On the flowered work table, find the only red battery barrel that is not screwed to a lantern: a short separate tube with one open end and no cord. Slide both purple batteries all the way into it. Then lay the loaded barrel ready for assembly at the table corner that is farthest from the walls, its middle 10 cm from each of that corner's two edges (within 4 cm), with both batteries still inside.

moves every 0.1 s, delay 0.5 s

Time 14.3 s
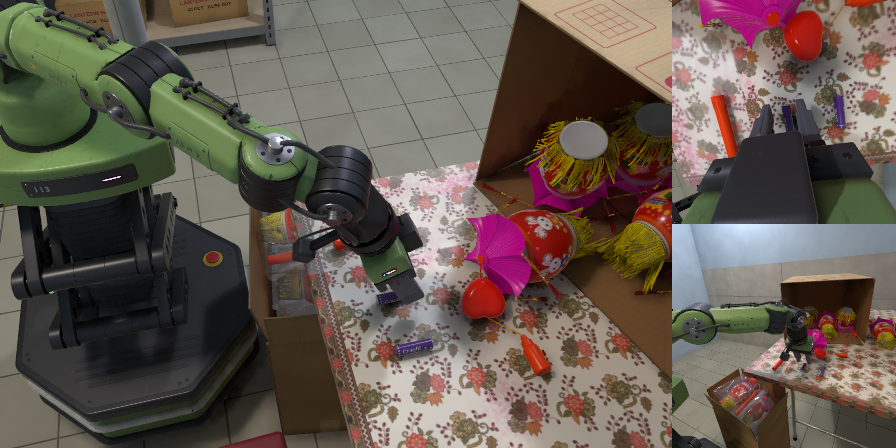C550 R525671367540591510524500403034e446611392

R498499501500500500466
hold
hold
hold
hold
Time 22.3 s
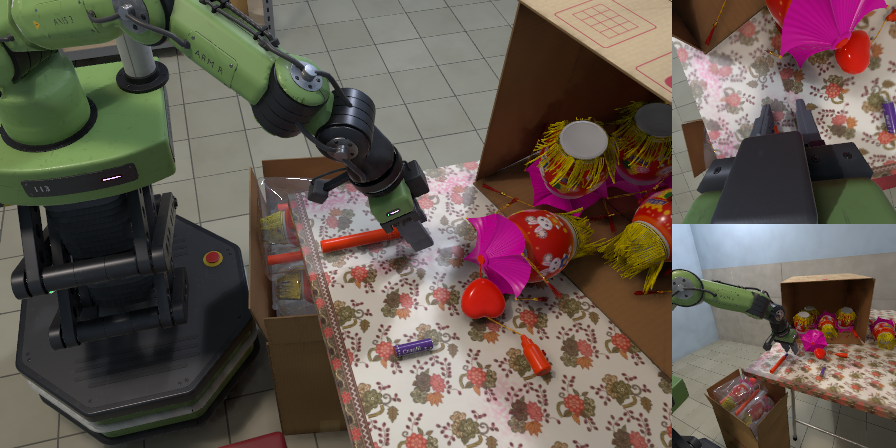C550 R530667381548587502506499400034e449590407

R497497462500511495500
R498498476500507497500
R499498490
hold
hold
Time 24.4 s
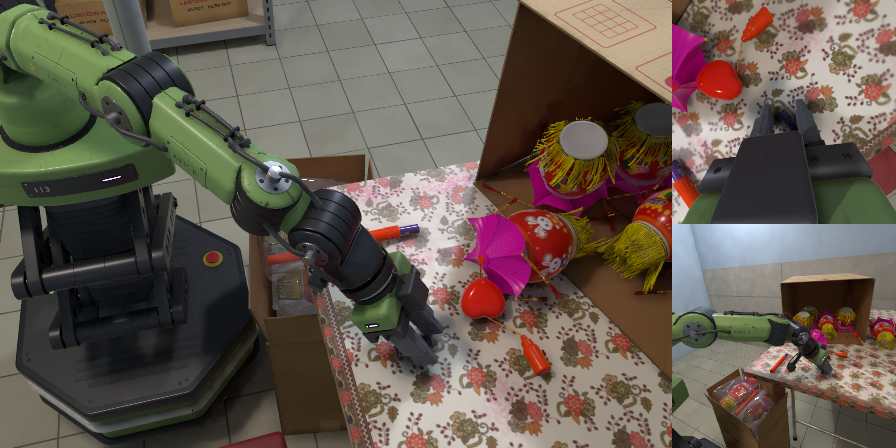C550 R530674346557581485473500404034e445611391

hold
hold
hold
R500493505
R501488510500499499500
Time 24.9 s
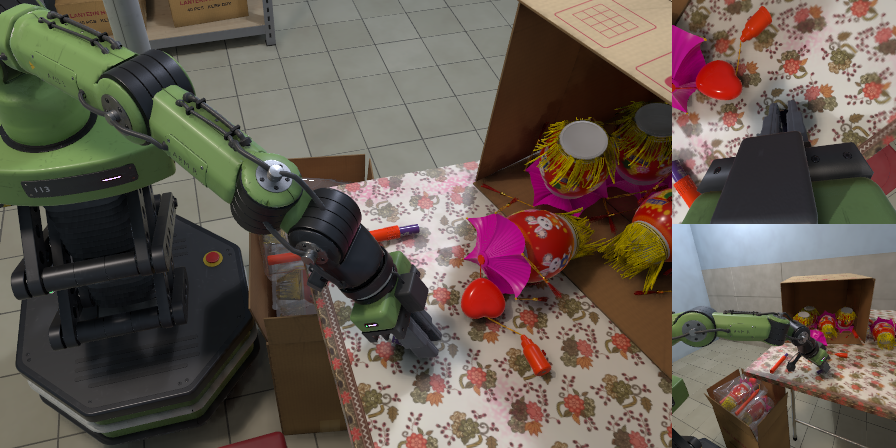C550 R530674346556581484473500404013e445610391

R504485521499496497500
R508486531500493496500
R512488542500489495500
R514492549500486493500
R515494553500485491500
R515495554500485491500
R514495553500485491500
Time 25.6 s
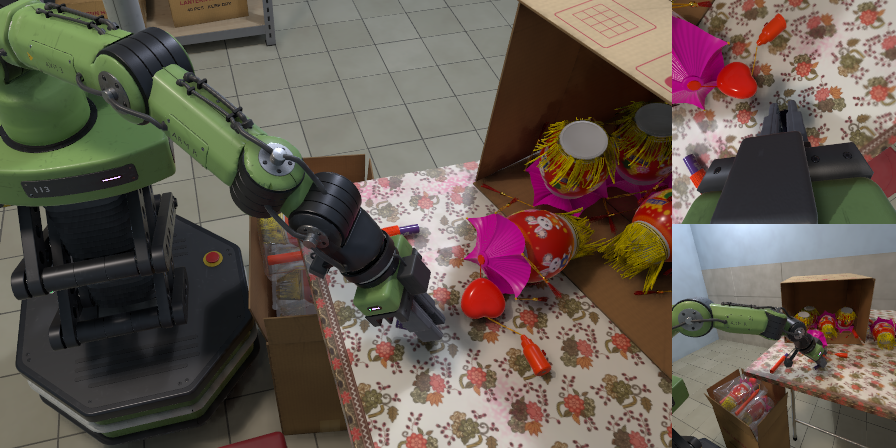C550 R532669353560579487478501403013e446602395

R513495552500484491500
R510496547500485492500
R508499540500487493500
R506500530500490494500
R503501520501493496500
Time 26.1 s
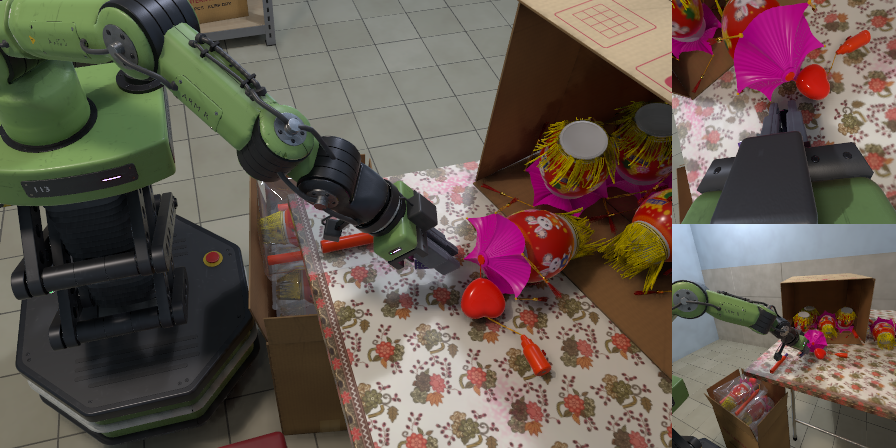C550 R540666380572569504503502400013e448594402

R501499510501496497500
R499498503
hold
hold
R495504500
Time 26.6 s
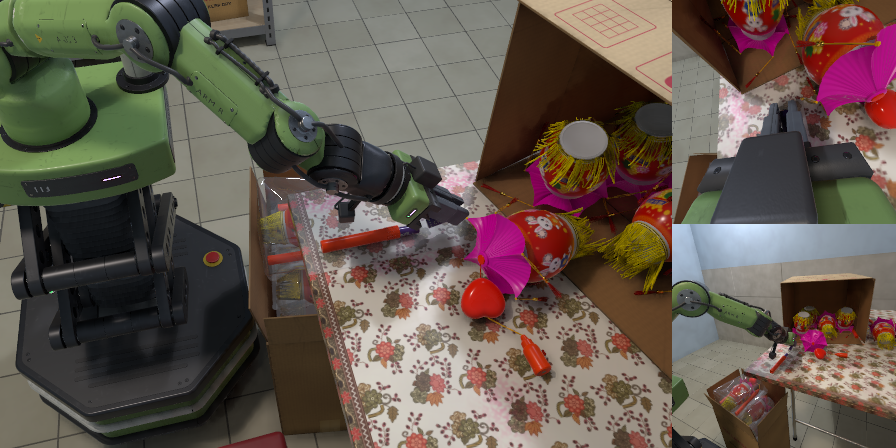C550 R545666398577561519524500403013e450595405

R491509499499500500500
R489508498
R489503498
R489499498
R489498498
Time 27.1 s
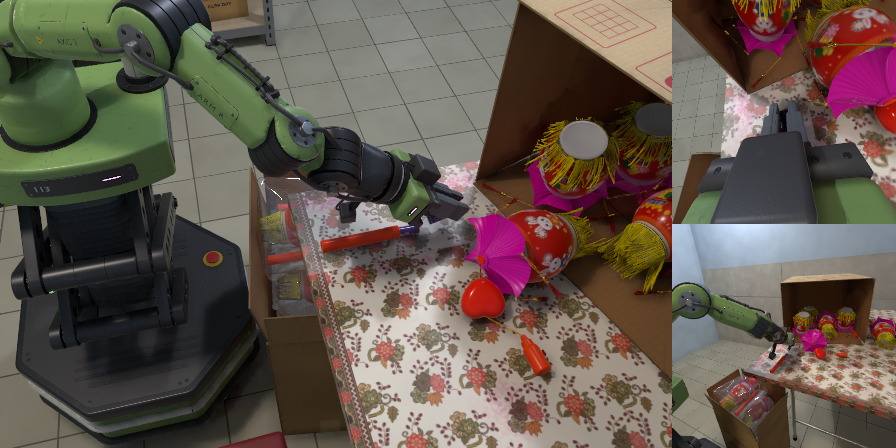C550 R544667399578560521525500403013e450596404

R489498498
R488499498
R488499497
R489498498
R493498499
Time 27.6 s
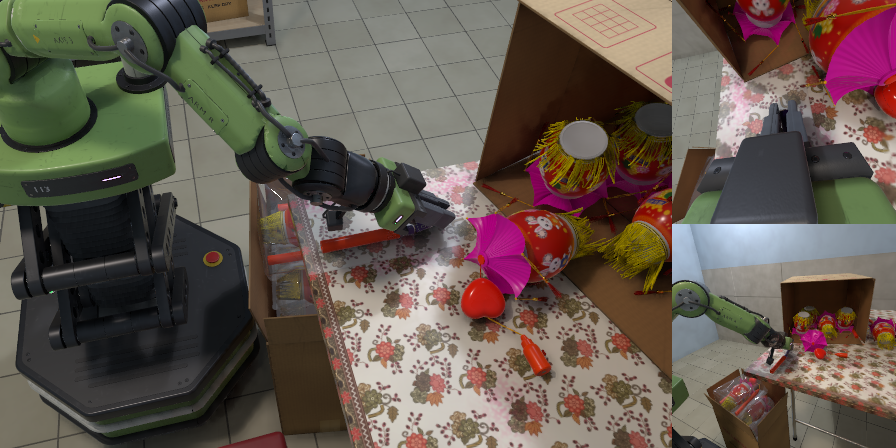C550 R539669398578560520525500403013e449594403

hold
hold
R498499501
hold
hold
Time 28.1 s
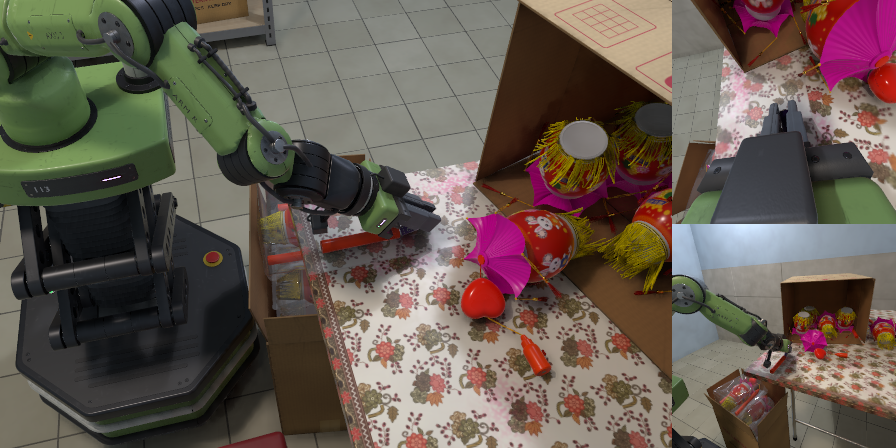C550 R534669396578560520525500403013e447591402

hold
R496498500
R494498499
R494498499
R496497500
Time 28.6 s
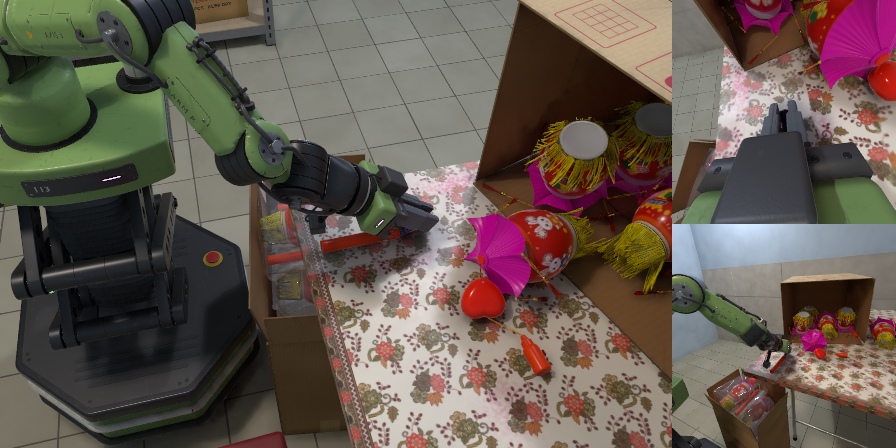C550 R534670396577560520525500403013e447591402

R497496500
R498496500500499501500
R499499500498499507500
R499503501496500514500
R500505502496500517500
R499505501496500517500
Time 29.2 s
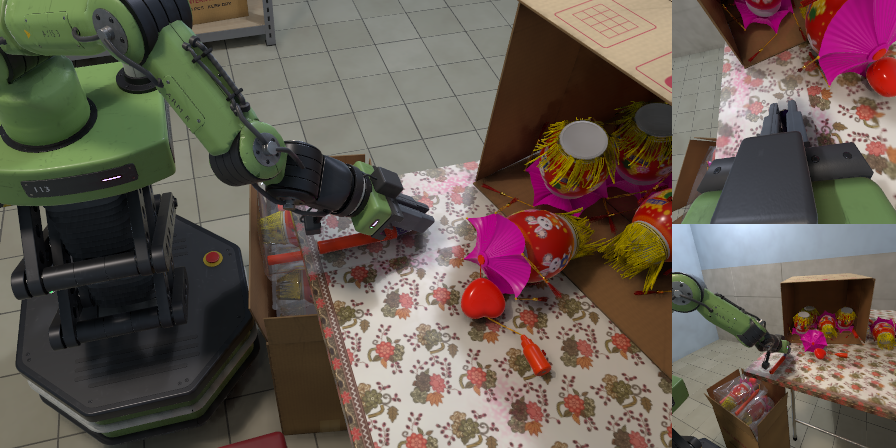C550 R532669396578560520525500403013e446590402

R498505500497500512500
R497503500498501506500
R495501499499501503500
R494499499499500502500
R495499499
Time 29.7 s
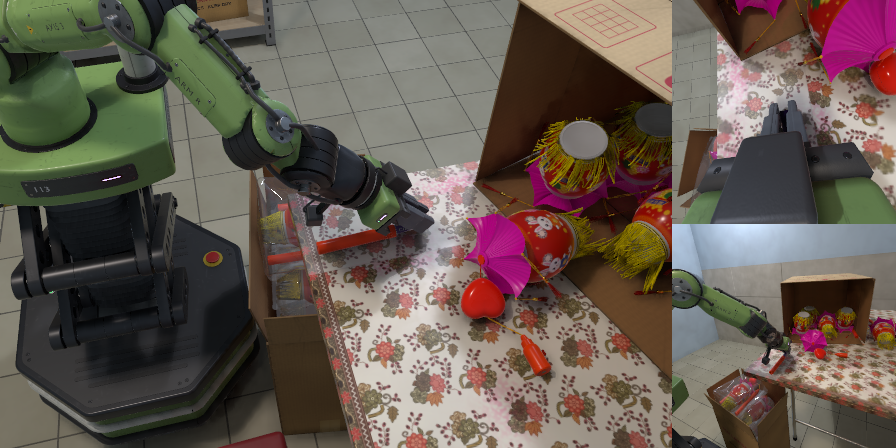C550 R532671396564574518526501404013e448590406

hold
hold
R499498501
hold
R498498501
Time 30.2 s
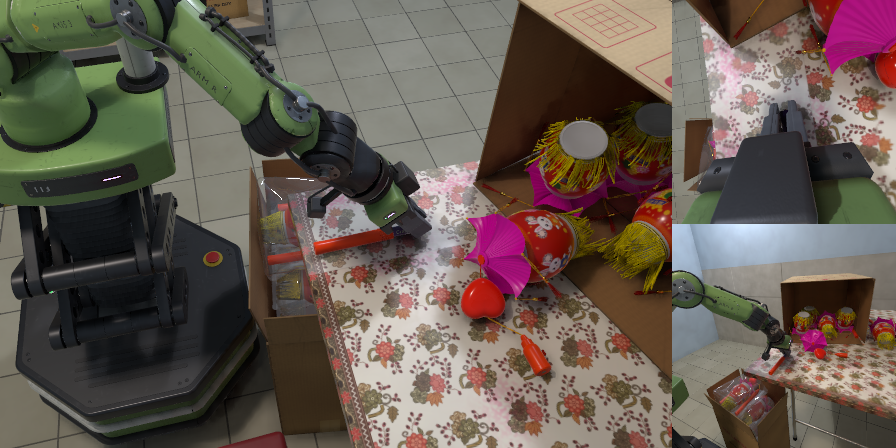C550 R531673395557581515526500403013e449589408

R497498500
R495498499
R493498499
R491498499
R491498499
R491498498
R491498499e500498502
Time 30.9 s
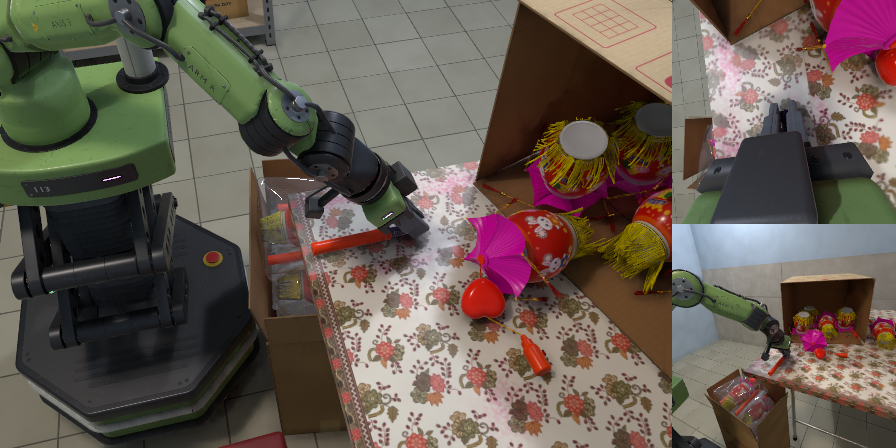C550 R530673395557581515526500403013e448589408

R493498499
R495499501
R497498500
R498498500
hold
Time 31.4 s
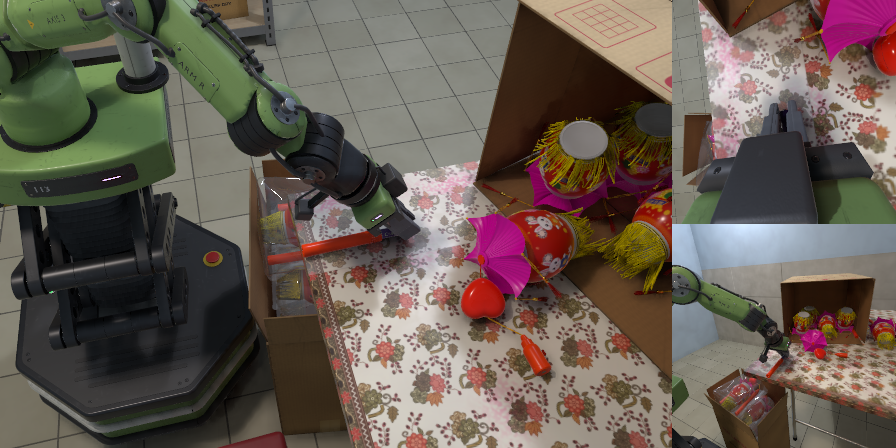C550 R526672394557581515526500403013e447586407

hold
R498499500
R497499500
R495499499
R494499499
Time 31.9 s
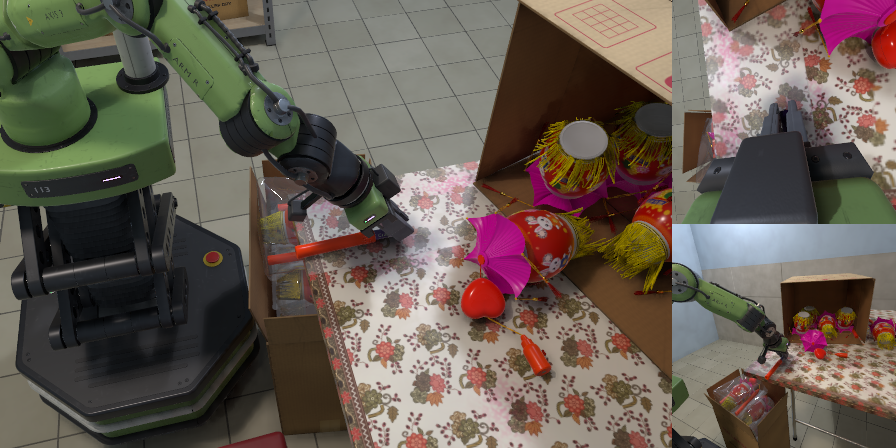C550 R525672394557581515526500403013e447586408

R492499499
R492499499
R492499499
R492499499
R493498500
R495498500
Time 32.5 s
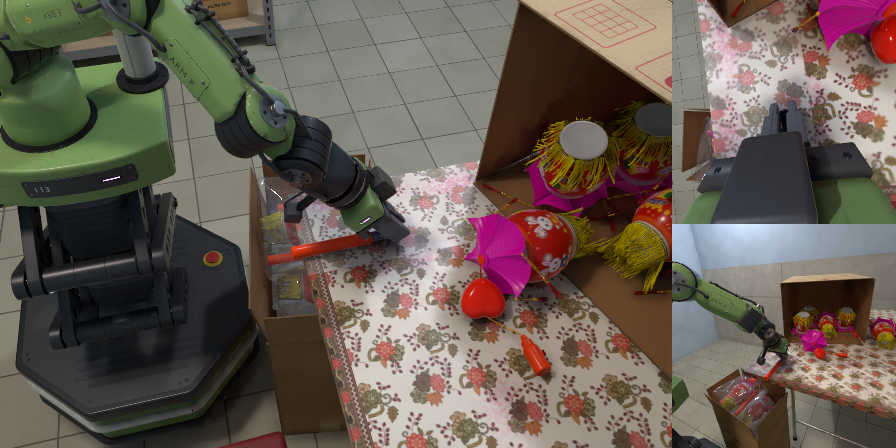C550 R523673393557581515526500403013e446585408

hold
hold
hold
R494498499
R489498498500499500500
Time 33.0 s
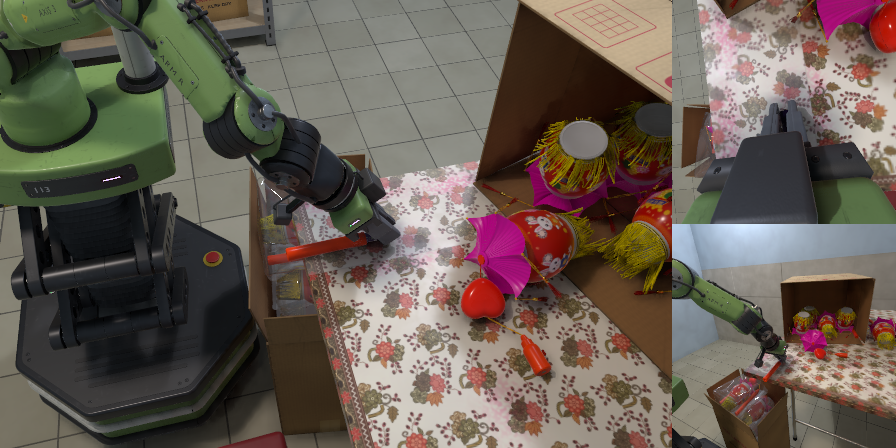C550 R519673392557581515526500403013e445583407

R487498497
R488499498500498500500
R492499499
hold
hold
R499498501
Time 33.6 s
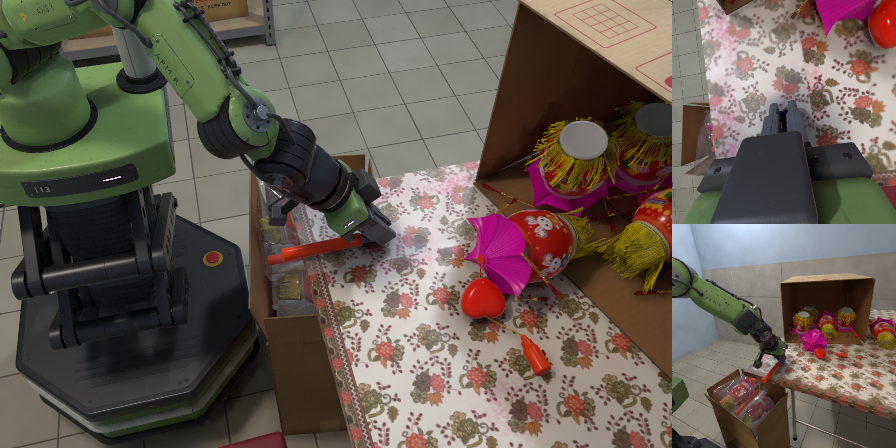C550 R517673392557581516527500404013e444582406

hold
hold
R498499500
R497499500
R495499499
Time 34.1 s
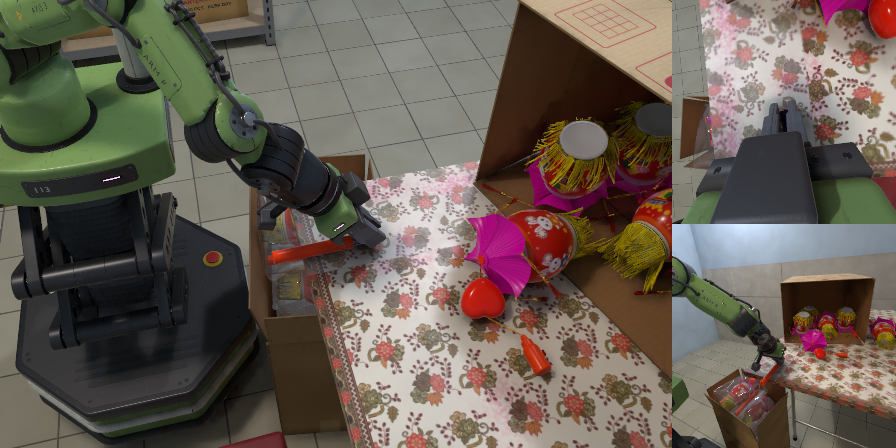C550 R514673391556581517528500404013e443582406

R494499499
R494499499
hold
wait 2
R499498501500500500525
hold
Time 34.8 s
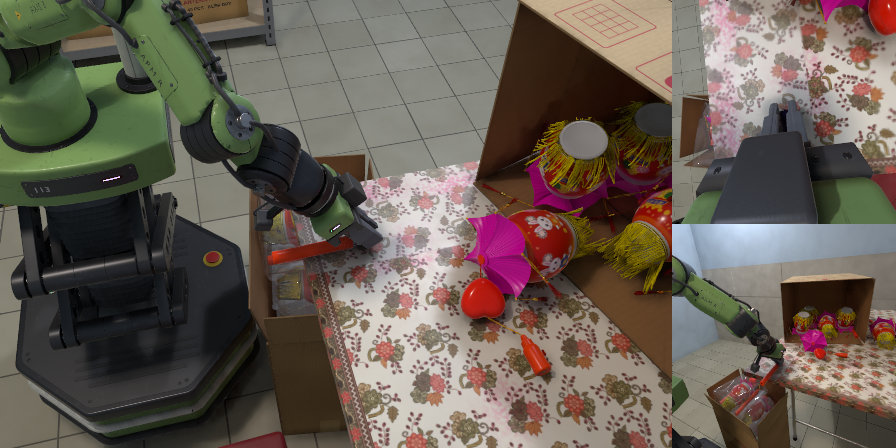C550 R513673391556581517528500404013e442581405

hold
hold
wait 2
R497497500499500501500
R493495499498500505500
R488493498497500509500
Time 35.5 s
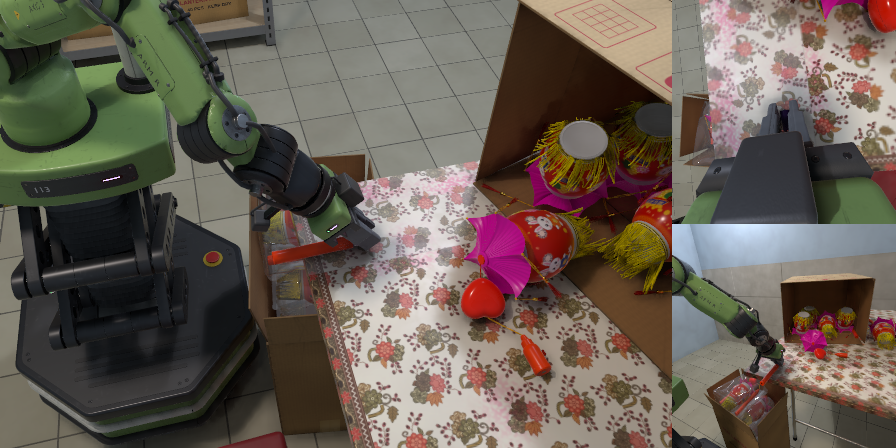C550 R512673390556581517528500404031e442581405

R482492496496500514500
R478493495496500516500
R475496494495500518500
R474498493495500518500
R474498493495500518500
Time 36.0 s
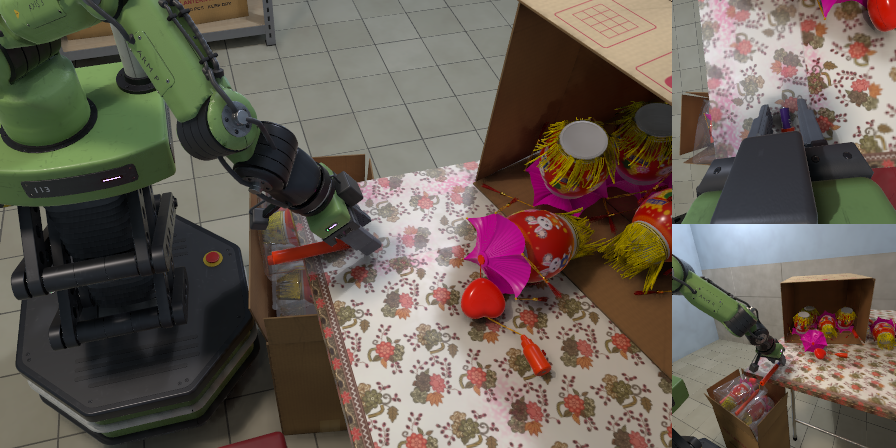C550 R511672390552584515528500404038e442579407

R476497494495500516500
R481497496496500513500
R487498498497500508500
R494499499499500504500
hold
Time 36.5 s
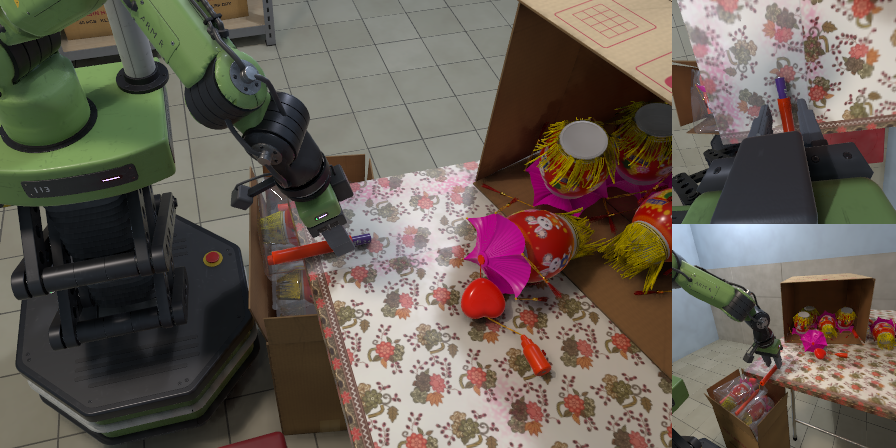C550 R499670387526596508528500404038e442576413

hold
hold
hold
R500502501
R501505501
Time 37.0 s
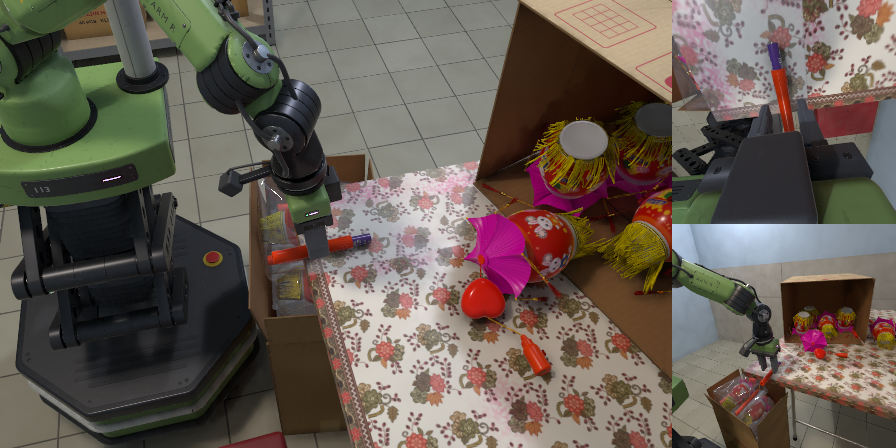C550 R493670385510599503528500404038e444576415

R501508502
R500509501
R500507501
R500505500
R499502501
hold
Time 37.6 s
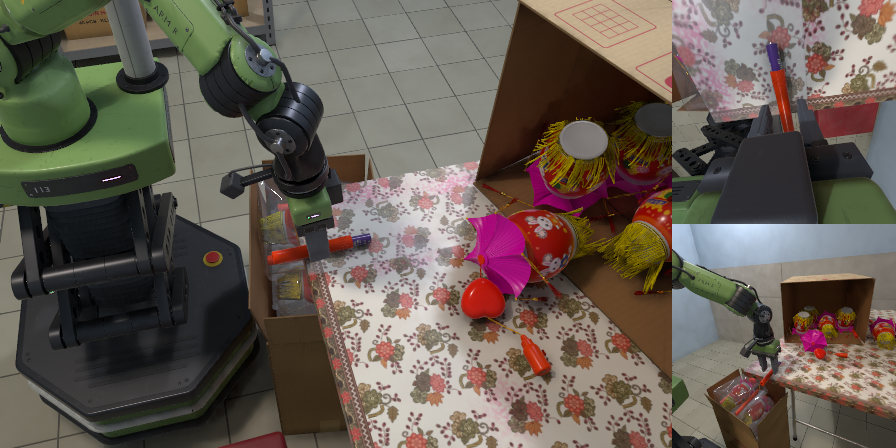C550 R493672385510599503528500404038e445577414

hold
R499498500500500500471
hold
hold
hold
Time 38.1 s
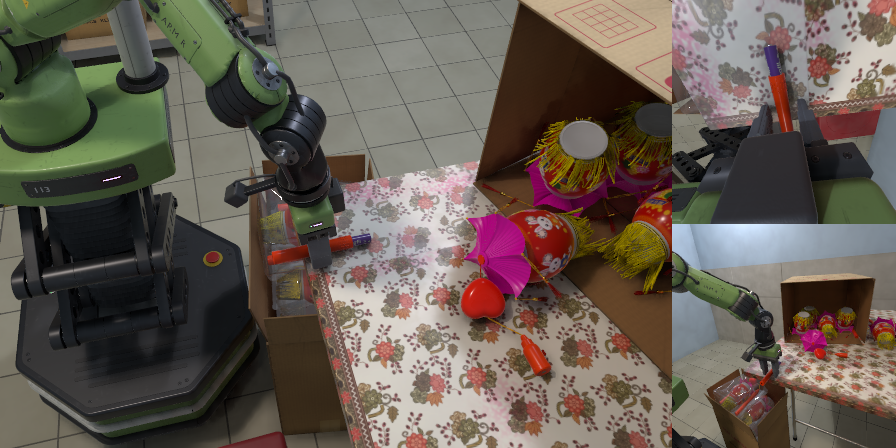C550 R493675385510599503528500404038e446579414

hold
hold
hold
hold
R500494502501500496500
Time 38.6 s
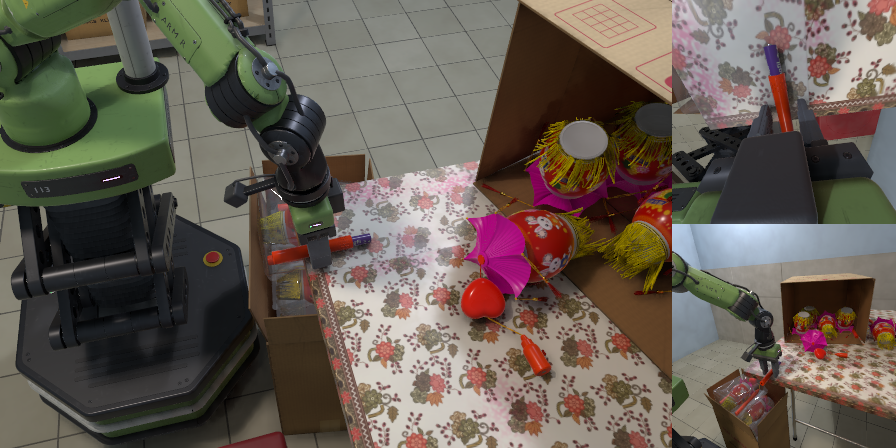C550 R493675385510599503528500404027e446579414

R501490502502500492500
R503485502503500487500
R505483503504500483500
R506483504505500481500
R506485505506500481500
R506486505506500481500
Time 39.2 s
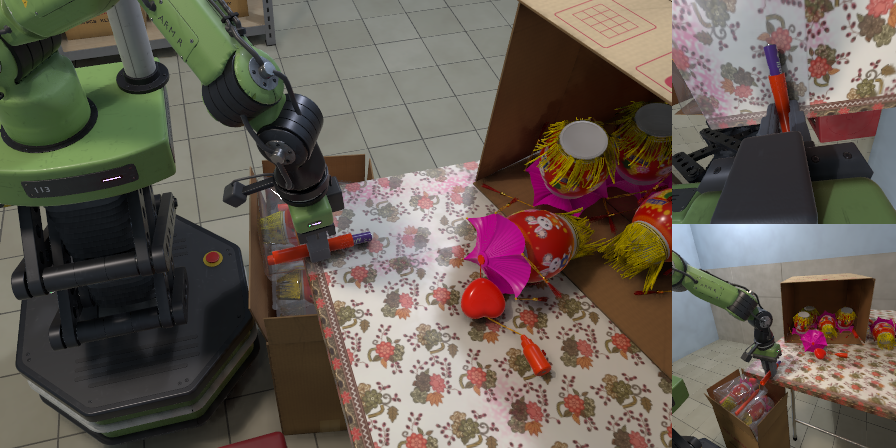C550 R494673385515599505528500404018e444577414

R506486505506500480500
R506487505505501480500
R506487505505501481500e493503486
R506487505505500481500e495506484
R506487504505500481500
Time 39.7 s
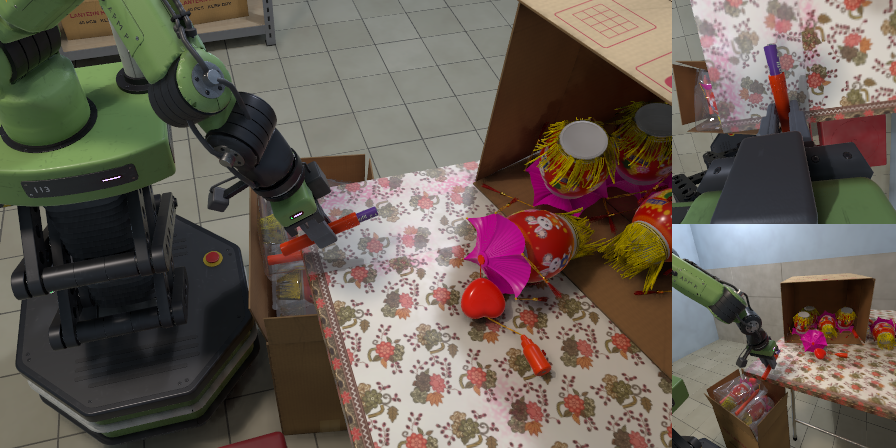C550 R497666387545588513527500404018e436570409

R506486504506500480500
R505486504506500480500
R505486505505500481500
R504486505505500482500
R503488503504500485500
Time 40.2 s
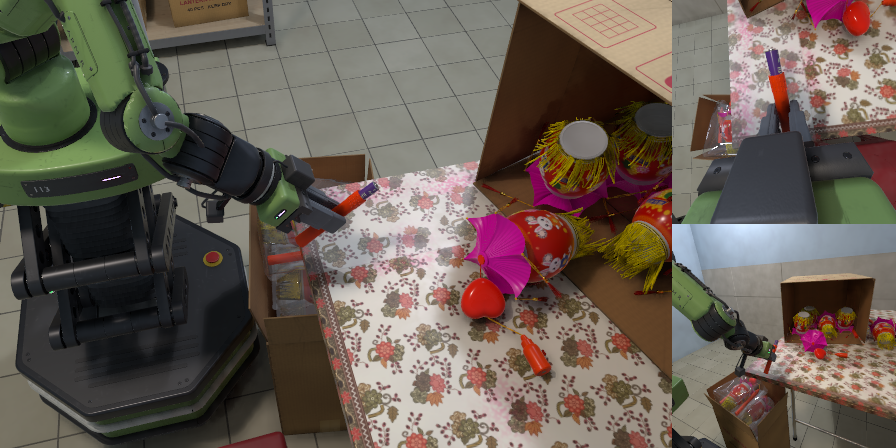C550 R501660389572567519526500404018e431572401

R501491501503500489500
R500494501502500494500
hold
R499498501500500499500
R499499501
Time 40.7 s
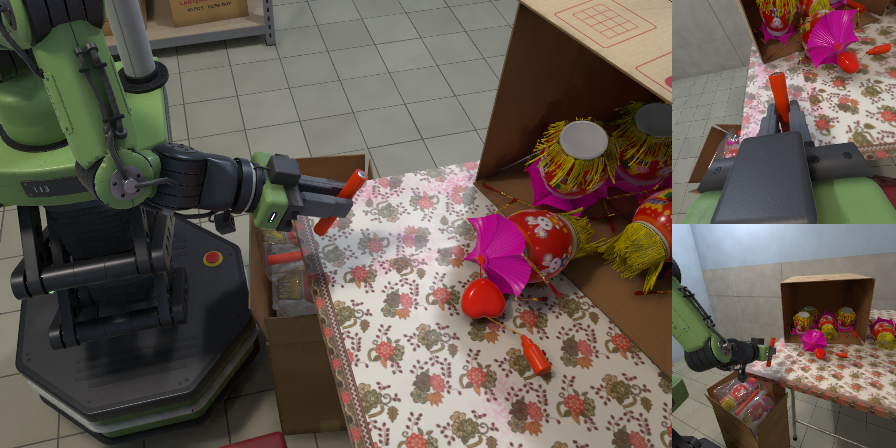C550 R504654391589539524526500403018e428580389

hold
hold
hold
R501501502499500504500
R502503503498500508500
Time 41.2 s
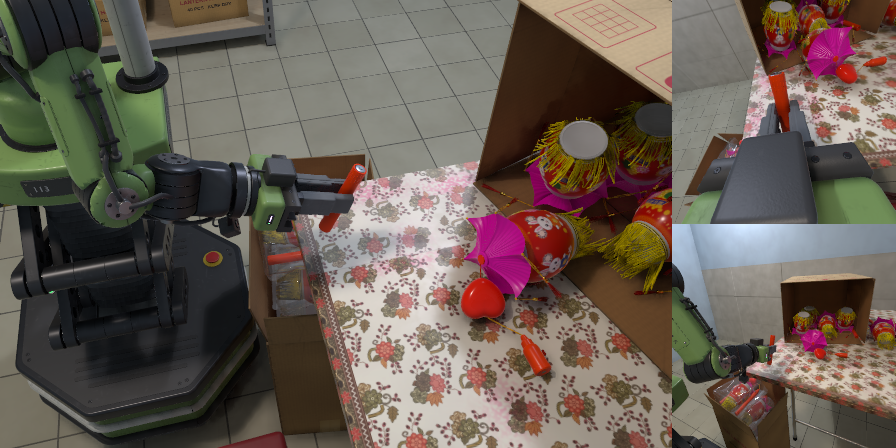C550 R504652391591533525526500403018e428582387

R504505504496500512500
R505507504495500516500
R506508504495501518500
R505508504495501519500
R504508504495501519500
R504508503495501519500
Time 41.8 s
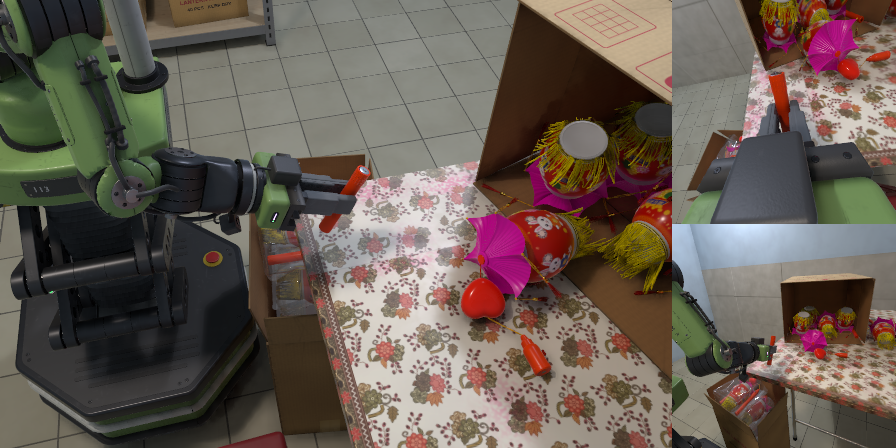C550 R505654392587543524526500403018e429578392

R505508503495501519500
R505509504494501519500
R505511505494500519500
R505513505495500519500
R505514505495500519500
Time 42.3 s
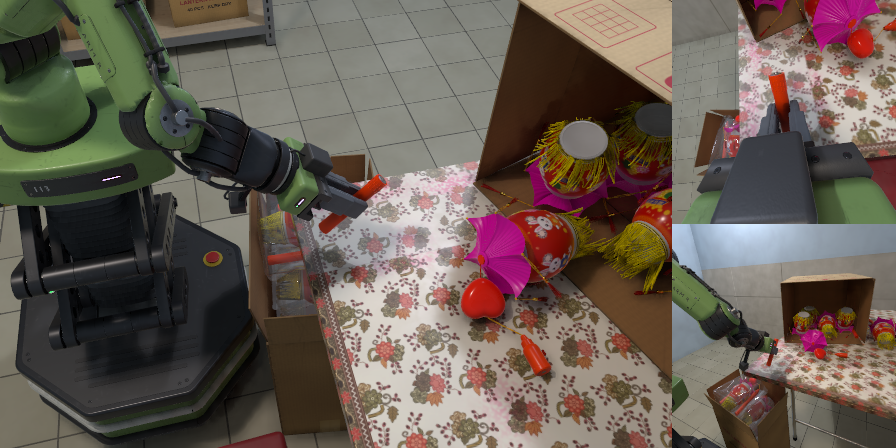C550 R508660394569571518525501403018e435571406

R505514505495500519500
R505513505495500518500
R505512504496500516500
R503511503497500513500
R500510501497500511500
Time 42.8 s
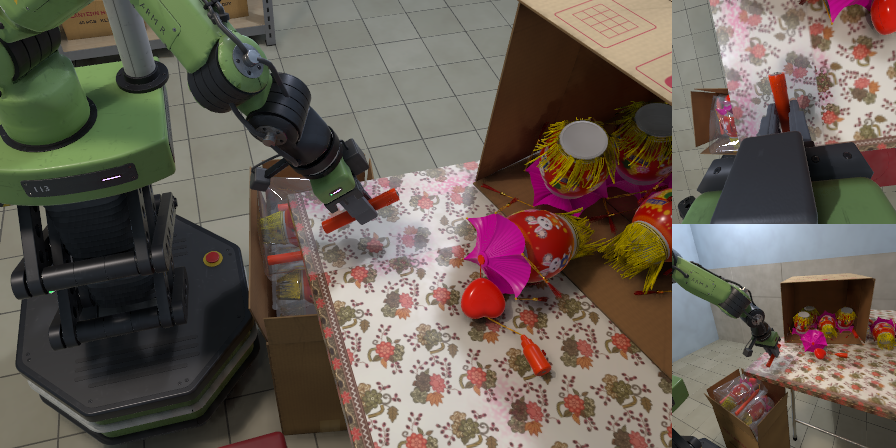C550 R511666396540591510525500403018e443575414

R499508501498500507500
R499505501499500504500
R499502501
hold
hold
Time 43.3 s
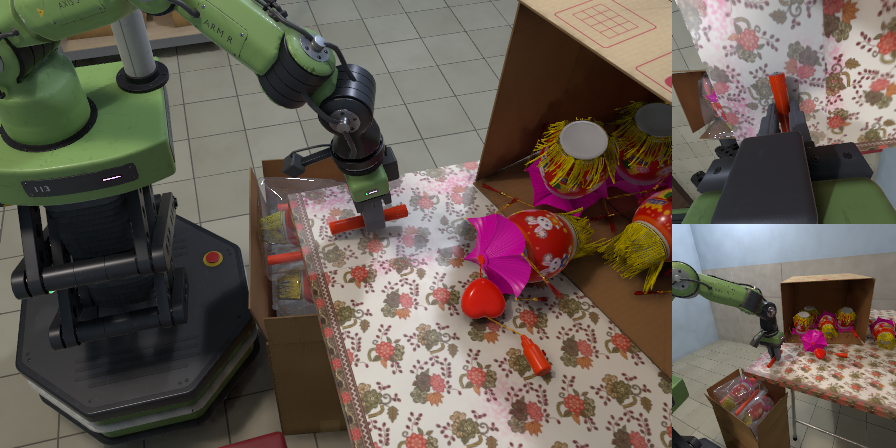C550 R514673397514599504524500403018e452587417

hold
hold
R500499500
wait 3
R499500501500500500524
hold
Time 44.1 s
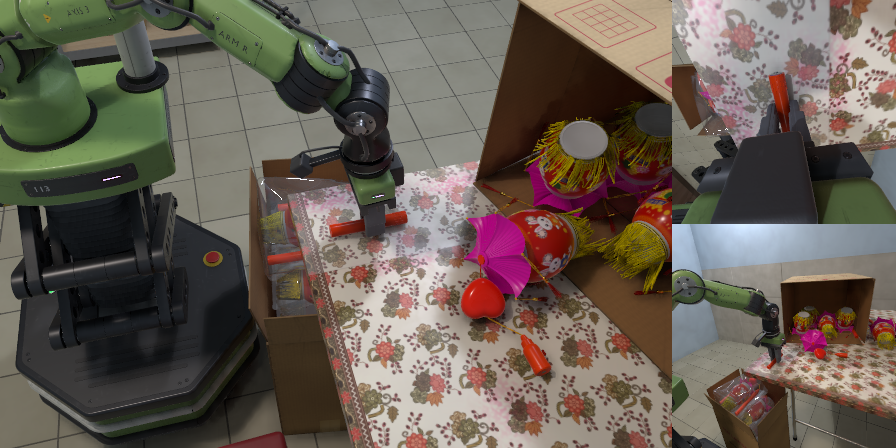C550 R514675397510599503524500403018e453589417

hold
hold
hold
hold
R499494500
R499488500
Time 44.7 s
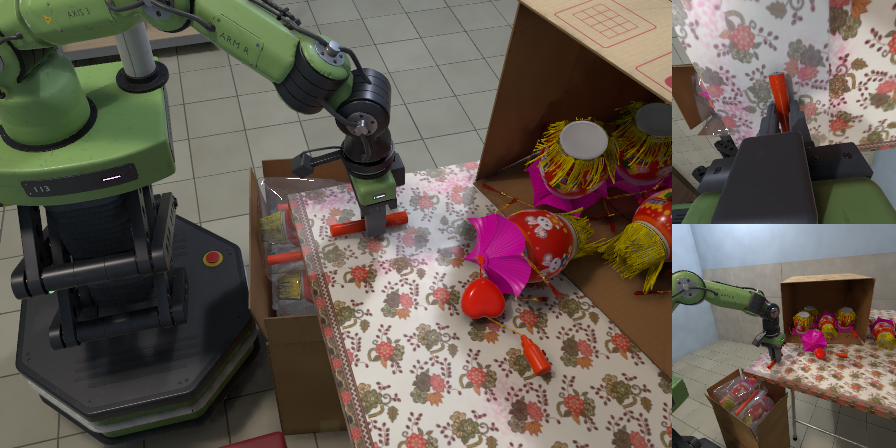C550 R514675397510599503524501403022e453590417

R495478500500500499510
R490469499
R484462497500500500528
R479460495
R477463494500500500528
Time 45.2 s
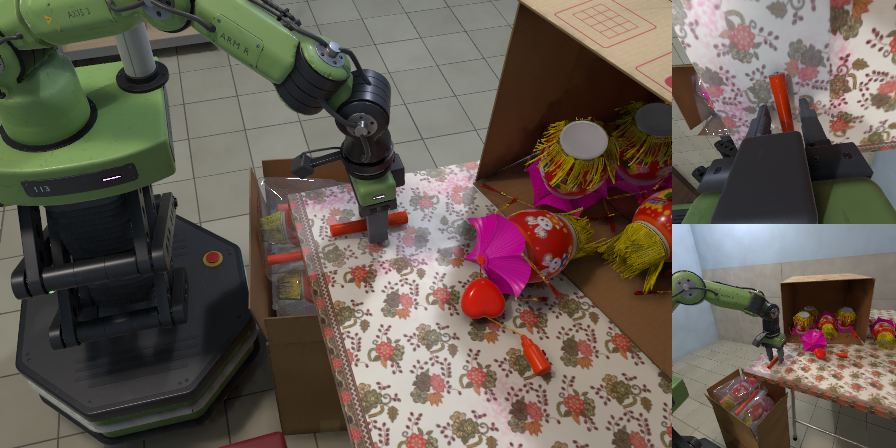C550 R514674397510599503524501403042e453589417

R480471496
R487481498
R494491499
R498497500500500501500
R499499501
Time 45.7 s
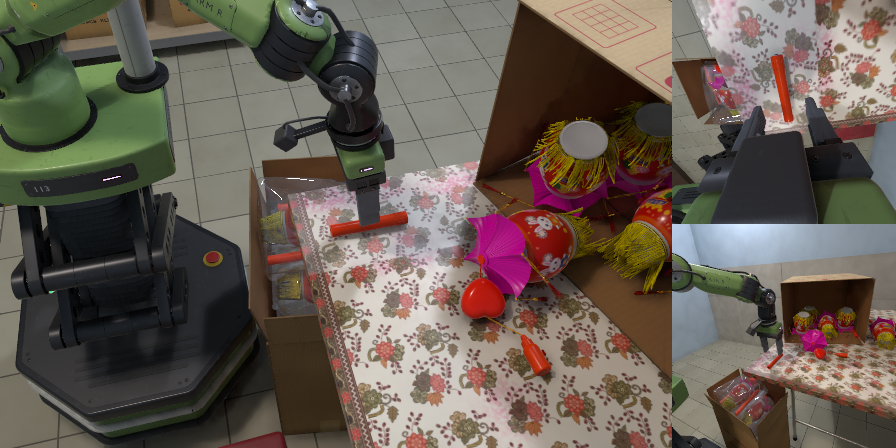C550 R507658395511599503524500403073e445575418

hold
hold
hold
hold
hold
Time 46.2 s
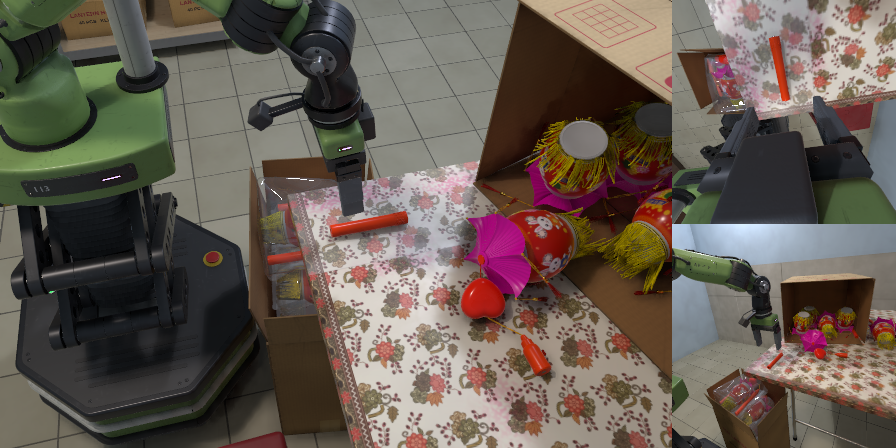C550 R503651394510599503524501403080e442571418

hold
hold
hold
hold
hold
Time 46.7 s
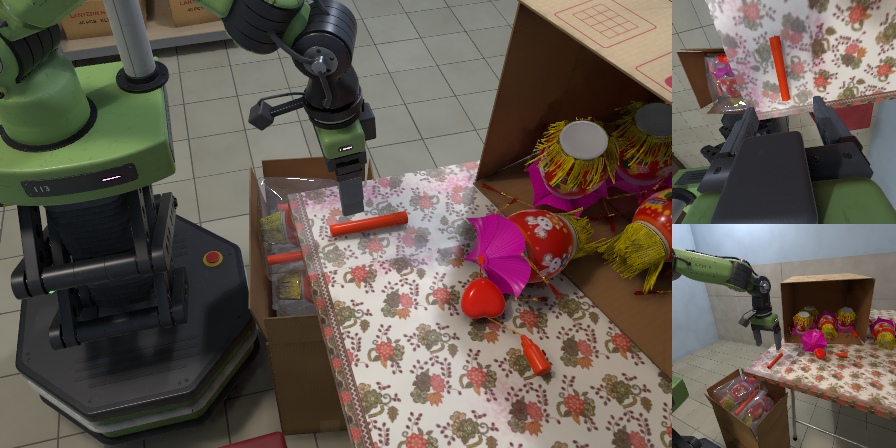C550 R503651394510599503524501403080e442571418

hold
hold
hold
hold
hold
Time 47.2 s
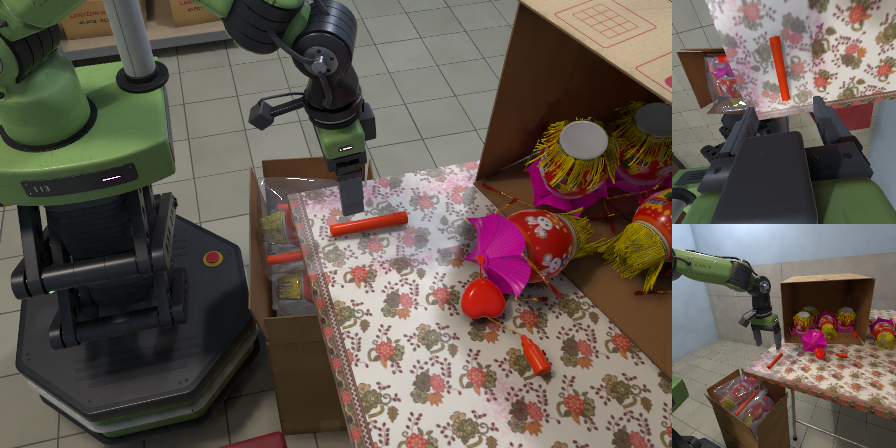C550 R503651394510599503524501403080e442571418

done
